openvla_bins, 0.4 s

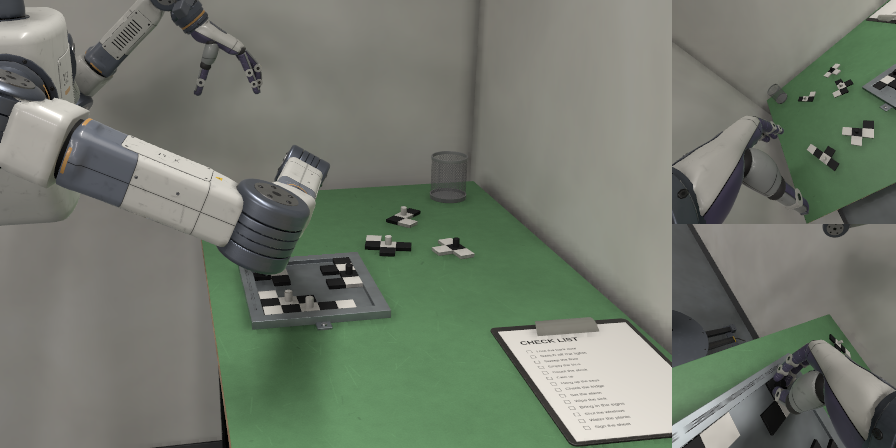R -131 73 1543, 1 93 38, -64 -28 71, 6, tips 15 35 124, 24 55 126, 6 56 125, -10 42 59, -22 41 53. L -220 -274 1778, 0 94 35, -98 7 -18, 96, tips 15 12 123, 21 -106 124, 4 -106 125, -13 -107 122, -28 -104 102. Base. Camera 1432, 0 -94 -35

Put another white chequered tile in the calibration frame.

127 128 128 128 128 128 23 127 123 129 129 131 129 128 131 129 128 128 128 128 128 128 128 128 128 128 128 128 255 128 128 128 128 128 128 128 128 128 128 128 128 128 128 128 128 128 128
